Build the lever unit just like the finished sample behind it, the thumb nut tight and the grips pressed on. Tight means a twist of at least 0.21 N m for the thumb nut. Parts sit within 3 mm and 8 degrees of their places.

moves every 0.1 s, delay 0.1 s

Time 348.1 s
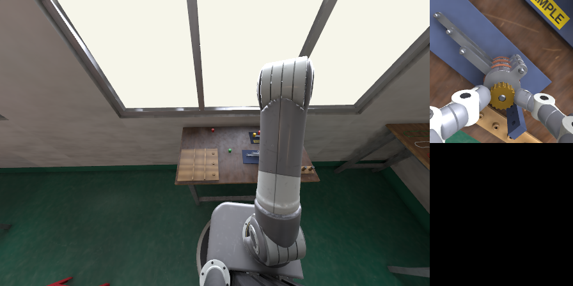C554 R588683370500600500579500562025t500475675i530594677m500524677r470594676e539547316

Rt500497500m500502500
Rt500497500m500503500
Rt500493500i500509496m500506500r500509496
Ri500517491m500506500r500517491
Rt500495500i500521487m500504500r500517490
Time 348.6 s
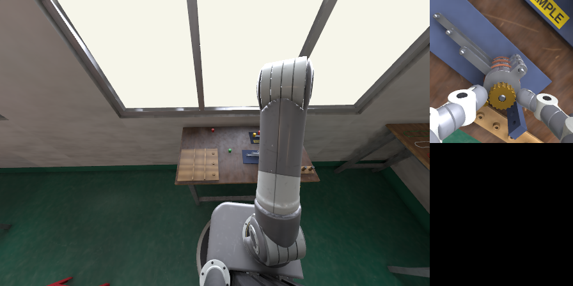C554 R588683370499600500579500561037t500469676i530599675m500530678r470599674e538547316

Ri500519487r500516489
Ri500514489r500514490
Rt500499500i500509493r500511492
Rr500507495
Ri500502498
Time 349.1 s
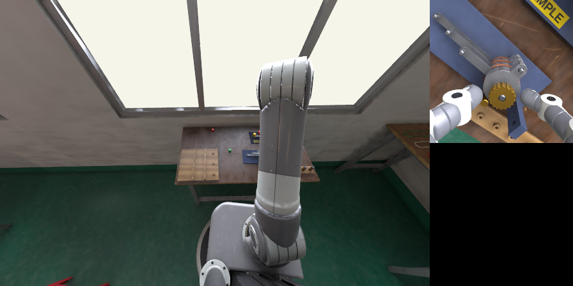C554 R588683370500600500579500561043t500466676i530623658m500532678r470623659e538547316

Rr500501499
Ri500501499
R500498500i500504496r500502498
R500496500
R500493500
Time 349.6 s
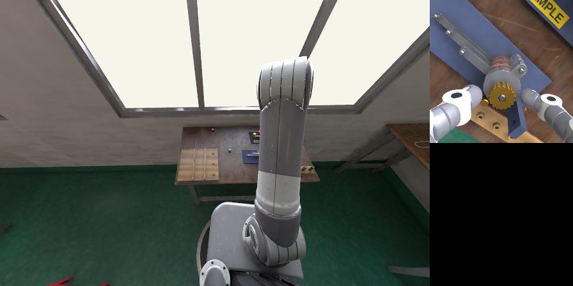C554 R588683369499600500579500561043t500465676i530622659m500532678r470623659e538547316

R500489500i500504496r500503497
R502484501
R506481502500499500500e497496494
R516486507500496500500t500501500i500503497e504501502
R531495515499493500500m500499500
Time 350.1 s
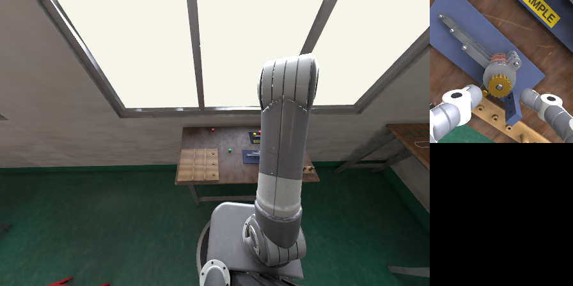C554 R590675371500600500578500562043t500465676i530622660m500532678r470623659e538545313

R542501519499492500500t500502500m500497500r500502498
R545503520500492500500t500506499i500501499m500490498r500499500
R543502520501491500500t500502499i500503497m500497499r500502498
R542503521501491500500t500500501m500502500r500505496
R543505521501491500500t500499501i500505496m500504502r500505496
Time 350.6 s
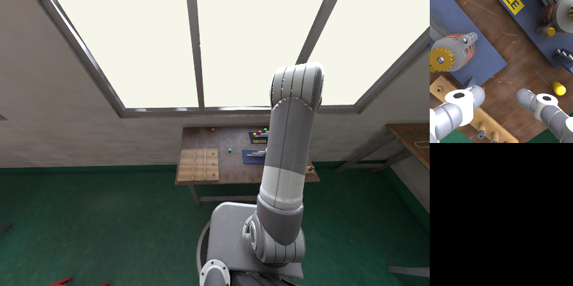C554 R612676381499600499567501574034t500469675i530620661m500526677r470620662e554555324

R543507520501491500500i500503497m500502501r500504496
R539515517501493499500i500505496
R533526515501496499500r500502498
R524533512501498500500r500504496
R517533508
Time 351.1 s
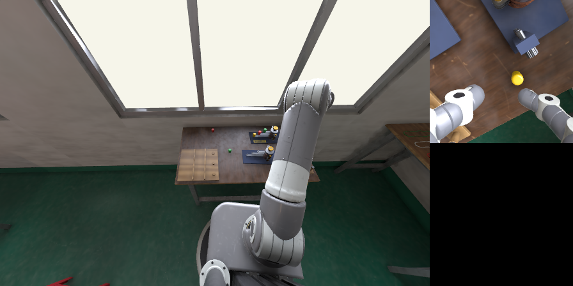C554 R633685390499600499557501582038t500468676i530625657m500530678r470622660e570572332

R510526505501500499500
R505517503
R502509502r500503498
R501504500
hold
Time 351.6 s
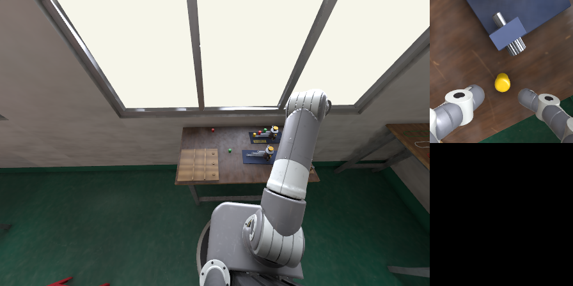C554 R637695393499600500557501582038t500468676i530625657m500530678r470623658e573578335

hold
hold
R500502500
R500505500t500501500m500499500
R500509501
